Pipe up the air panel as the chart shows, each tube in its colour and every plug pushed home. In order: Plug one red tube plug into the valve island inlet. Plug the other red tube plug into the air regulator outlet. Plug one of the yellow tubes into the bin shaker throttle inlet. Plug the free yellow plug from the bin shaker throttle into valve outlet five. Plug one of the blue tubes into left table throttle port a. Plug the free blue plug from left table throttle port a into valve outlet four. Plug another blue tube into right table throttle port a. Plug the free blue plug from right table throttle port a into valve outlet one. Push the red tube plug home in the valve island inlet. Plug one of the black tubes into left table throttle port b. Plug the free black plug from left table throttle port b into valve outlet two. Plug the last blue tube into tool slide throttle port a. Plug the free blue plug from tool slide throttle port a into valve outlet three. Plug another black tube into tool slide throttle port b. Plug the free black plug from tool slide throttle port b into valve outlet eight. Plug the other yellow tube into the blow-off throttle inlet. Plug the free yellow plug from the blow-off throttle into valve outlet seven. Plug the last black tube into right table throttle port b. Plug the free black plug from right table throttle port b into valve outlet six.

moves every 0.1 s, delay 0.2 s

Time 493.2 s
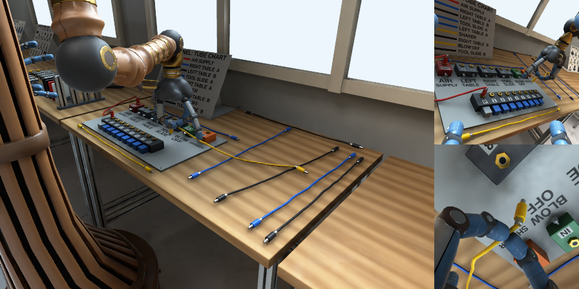C527 R466603498500600500570500572000t500491666i621500674m500509666r380500674e441528399 L337564543598498518504405468196t500610679i610500679m500391679r391500679e287495455

hold
hold
hold
hold
hold
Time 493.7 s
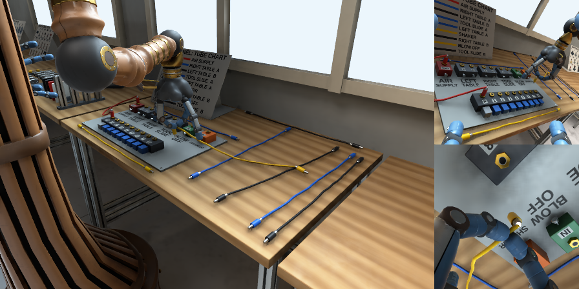C527 R466603498500600500570501572000t500491666i621500674m500509666r380500674e441528399 L337564543598498518504405468196t500610679i610500679m500391679r391500679e287495455

hold
hold
hold
hold
hold
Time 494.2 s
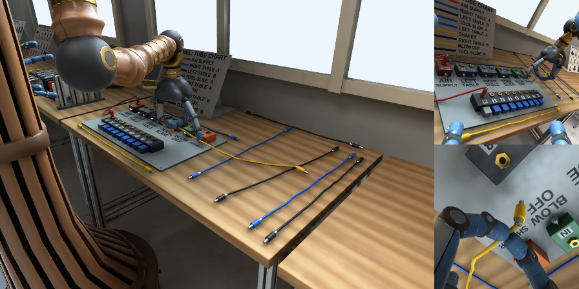C527 R466603498500600500570501572000t500491666i621500674m500509666r380500674e441528399 L337564543598498518504405468196t500610679i610500679m500391679r391500679e287495455

hold
hold
hold
hold
hold
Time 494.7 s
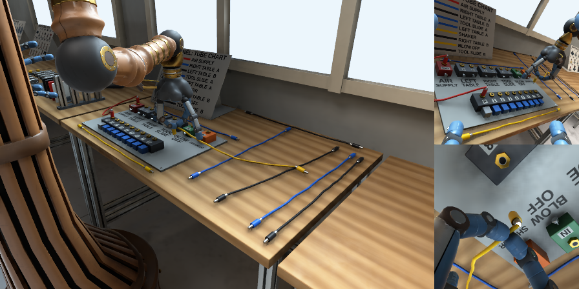C527 R466603498500600500570501572000t500491666i621500674m500509666r380500674e441528399 L337564543598498518504405468196t500610679i610500679m500391679r391500679e287495455

hold
hold
hold
hold
hold
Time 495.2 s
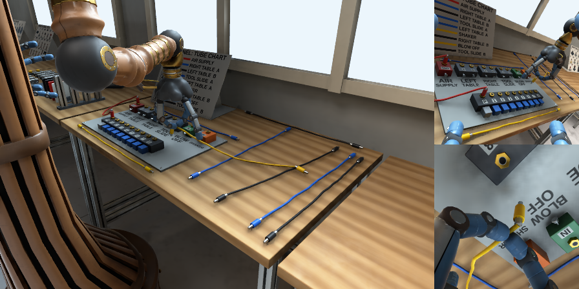C527 R466603498500600500570501572000t500491666i621500674m500509666r380500674e441528399 L337564543598498518504405468196t500610679i610500679m500391679r391500679e287495455

hold
hold
hold
hold
hold
